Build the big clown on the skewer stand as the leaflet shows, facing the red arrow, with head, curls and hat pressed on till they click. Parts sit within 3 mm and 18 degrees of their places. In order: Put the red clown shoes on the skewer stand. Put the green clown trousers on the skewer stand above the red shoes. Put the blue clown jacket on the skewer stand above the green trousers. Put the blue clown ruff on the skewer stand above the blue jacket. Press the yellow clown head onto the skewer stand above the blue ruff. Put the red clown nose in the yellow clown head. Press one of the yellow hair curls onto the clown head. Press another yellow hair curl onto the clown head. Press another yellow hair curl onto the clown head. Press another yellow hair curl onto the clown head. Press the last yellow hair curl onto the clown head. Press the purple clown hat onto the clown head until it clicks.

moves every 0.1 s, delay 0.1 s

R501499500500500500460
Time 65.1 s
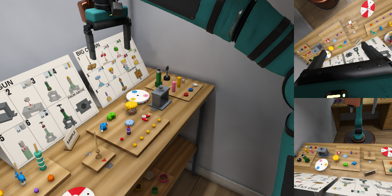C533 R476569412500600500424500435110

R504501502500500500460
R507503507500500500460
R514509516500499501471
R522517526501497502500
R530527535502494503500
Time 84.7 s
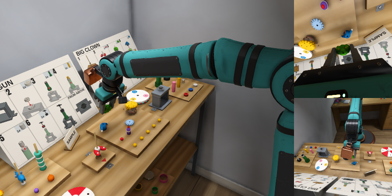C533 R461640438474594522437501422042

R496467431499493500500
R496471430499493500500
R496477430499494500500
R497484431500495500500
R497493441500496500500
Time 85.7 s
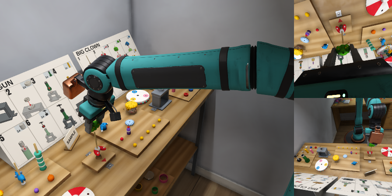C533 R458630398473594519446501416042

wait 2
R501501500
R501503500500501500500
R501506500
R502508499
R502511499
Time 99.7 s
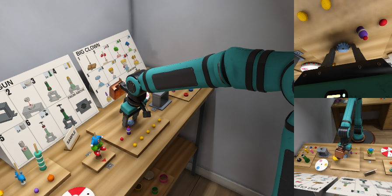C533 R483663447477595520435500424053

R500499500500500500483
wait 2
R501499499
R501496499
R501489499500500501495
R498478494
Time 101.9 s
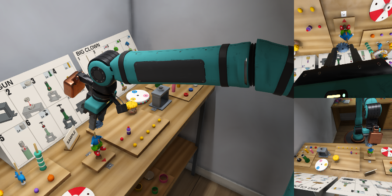C533 R459629400472595513459501409041

R499502495
hold
hold
hold
R501501500
R501503500
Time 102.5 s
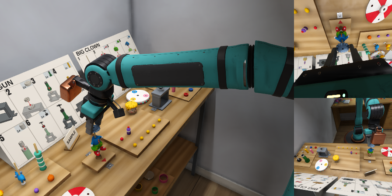C533 R458630397472595512460500409041

R501507500
R501510500
R501514500
R501516500
R501516500
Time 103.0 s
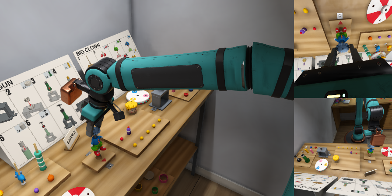C533 R458633397472595512460500409041

R502514500
R501509500
hold
hold
hold
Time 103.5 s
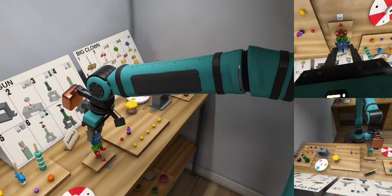C533 R458639397472595512460500409041

R501499500500500500515
R501499500500500500510
hold
hold
R502497499
R504491499
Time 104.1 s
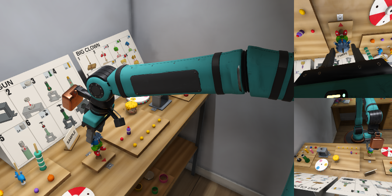C533 R457639397472595512460500409051

R507483499
R513471505500501500500
R520463514500503501500
R528465531500506501500
R532474548501509501518
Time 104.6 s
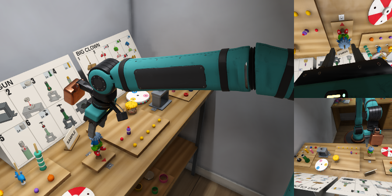C533 R460632398472595513459500409051

R534488561501511500500
R532499568501512500500
R531508571501512500500
R529514572501512500500
R528519571501513500500
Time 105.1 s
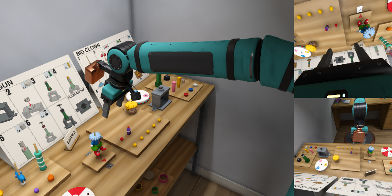C533 R473628423473595517446500416069

R526524571501513500500
R524528570501513500500
R523531569502513500500
R520534566502511500500
R517535560502509500500
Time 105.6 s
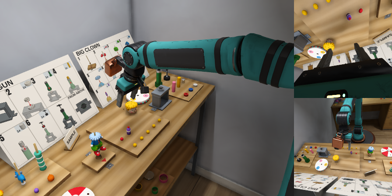C533 R482636448476595521433500426069

R511532547501506500500
R507526532
R503517518
hold
hold
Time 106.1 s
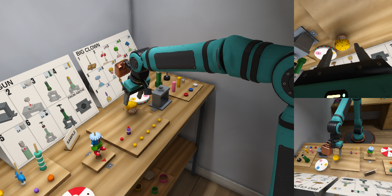C533 R486648465478595524427500431069

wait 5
R500499499
hold
hold
R499504500
R497509501
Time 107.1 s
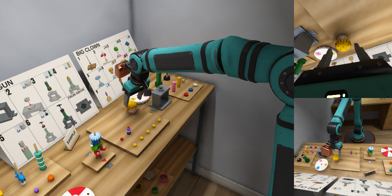C533 R486649466478594524427500431069

R496515503
R496517504
R496516504
R497512503
R498507502
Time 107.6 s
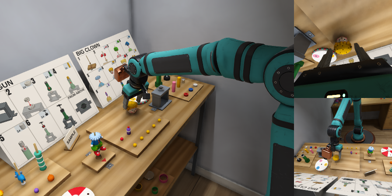C533 R485654467478595524427500431069

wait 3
R501499499
hold
R501499499500500500481
hold
hold
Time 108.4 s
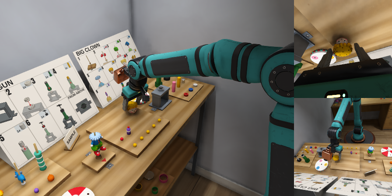C533 R484656468478595524427500431069

hold
hold
hold
R500497499
R500492499
R500486499
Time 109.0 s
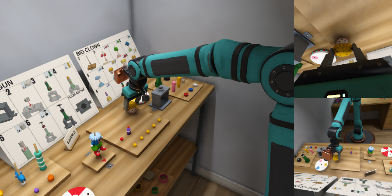C533 R484656468478595524427500431057

R499476495
R497468490
R492462476500498500500
R487460463500495500500
R482460452500492501500
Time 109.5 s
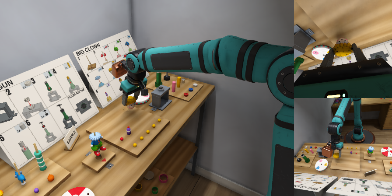C533 R482646464478595524428500431057

R479462445500490501500
R477466441500489500500
R477469439500489500500
R477472437499489500500
R477473437499488500500
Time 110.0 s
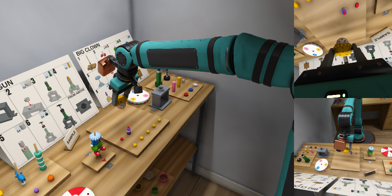C533 R474633443475594521438501422057

R476475436499488500500
R476477436499488500500
R476479435499489501500
R476482435499489501500
R476486437500490501500
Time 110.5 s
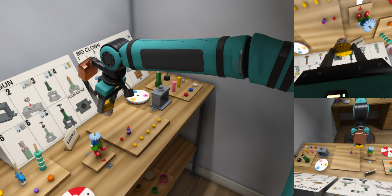C533 R464624418472595517450501413057

R478491441500492500500
R483499454
R489504469
R495505483
hold
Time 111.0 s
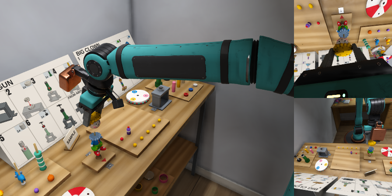C533 R457623399471594515458501409057

R500501497
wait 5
R502498500
hold
hold
R502501500
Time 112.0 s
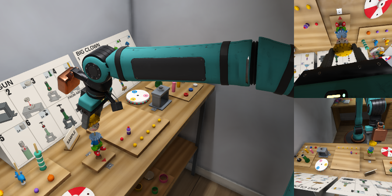C533 R457623398471595514458501409057

R502504500
R502506500
R502508500
R502509500
R501509500
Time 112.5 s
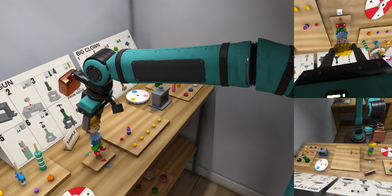C533 R457626398471595514458501409057

R501509500
R501509500
R502508500
R502506500
R502504500
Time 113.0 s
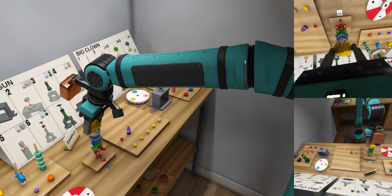C533 R457630398471595514458501409057

R502503500
hold
hold
R502501500500500499509
R502499500
R502498500500500500509
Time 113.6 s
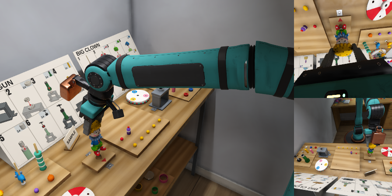C533 R457630398470594515458501409057

R501496500500500500509
R501495500
hold
R501495500500500500509
R502495500500500500509
R502496500
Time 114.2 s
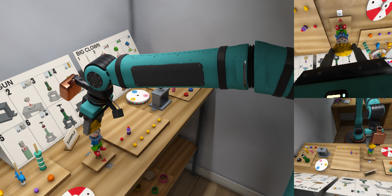C533 R457629398471595514458501409058

hold
hold
R502498500500500501514
R502498500500500501510
R501498500
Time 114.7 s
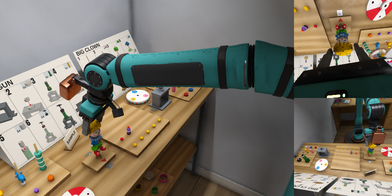C533 R457629398471595514458501409071

R503493499
R505485498
R510471496500500499500
R516460496499501498500
R523453500498502497500
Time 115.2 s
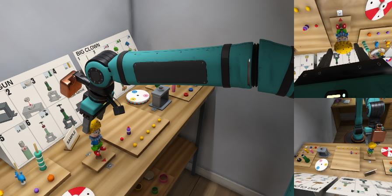C533 R458625397470594514458501409067

R528453506497503495460
R531470517496503494460
R530491526496504493460
R528518534495505492480
R525538537495505491500
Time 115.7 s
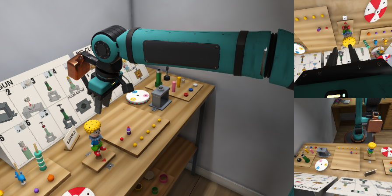C533 R468612401477597512455500411026

R520553536495506490500
R517560533495506490500
R514565527494506489500
R512567523494506490500
R509568517495505491500
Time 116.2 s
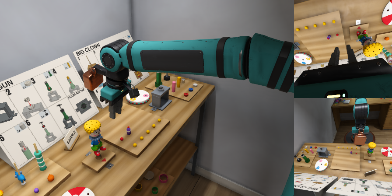C533 R475631414490599506448499414024

R507564513496504493500
R505552507498503495500
R503537504
R502521501
R502510500
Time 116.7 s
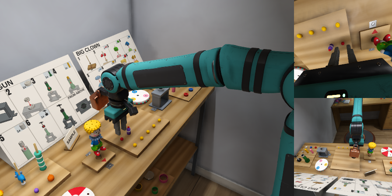C533 R477654420499600500444500417024

R502503500500500500500
R501500500
hold
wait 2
R501503499
R501508499
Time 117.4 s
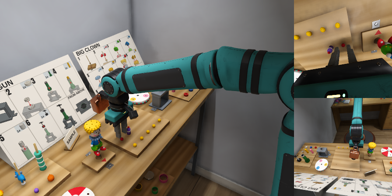C533 R478657420500600500443500418024

R501513499
R501514500
R501513500
R501510500
hold
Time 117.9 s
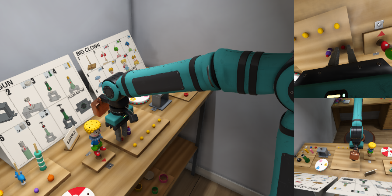C533 R478662420500600500443500418024

R501503499
hold
hold
hold
hold
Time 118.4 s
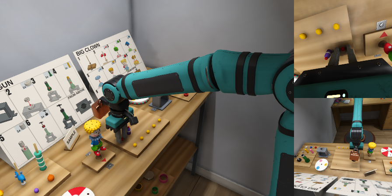C533 R478664419500600500443500418024

R501498500499500500485
hold
hold
hold
R500495500501500500500
R500489500502500502500
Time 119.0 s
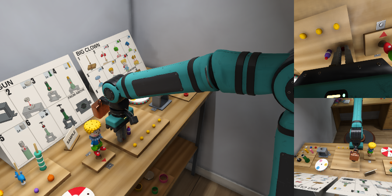C533 R478663420500600500443500418012

R499479500503500505500
R499470500505500510500
R497467499506501515500
R496468498508502520500
R496473497508503523500
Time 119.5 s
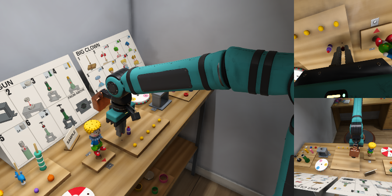C533 R477655419489599505443498418012

R495476496509504525500
R496478495509504525500
R495478493510504525500
R495479491510504525500
R496480490510505525500
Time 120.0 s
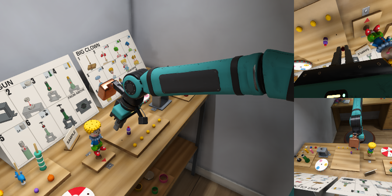C533 R474645417456588519441488420012

R497481488510505525500
R497481487510505525500
R497482485510506525500
R497483483511506525500
R497484481511506524500
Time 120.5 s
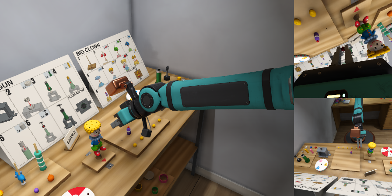C533 R472639412432565534441479422012

R498485479511506524500
R498487478510506524500
R498488476509506525500
R497489474509505525500
R496490473509505525500
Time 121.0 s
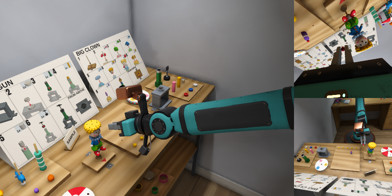C533 R471634405420539546442472423012

R496492471509505525500
R495494469509505523500
R493497471508505519500
R491500477505503513500
R491501484503501507500
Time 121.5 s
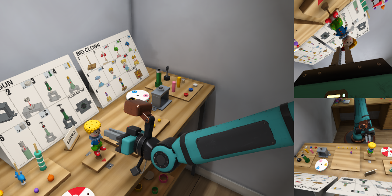C533 R469632394417506555447463424012

R494501491
hold
hold
hold
R500499500
hold
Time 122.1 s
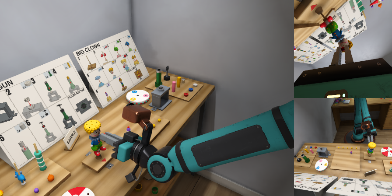C533 R467633391416503555448463423012

hold
hold
hold
R500499500
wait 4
R500498499502501503500
R499498500504502506500
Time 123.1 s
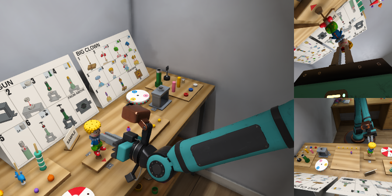C533 R467633392416503555448463423012

R498499500504502507500
R497499501504502506500
R497498501
R496498502
R495498503
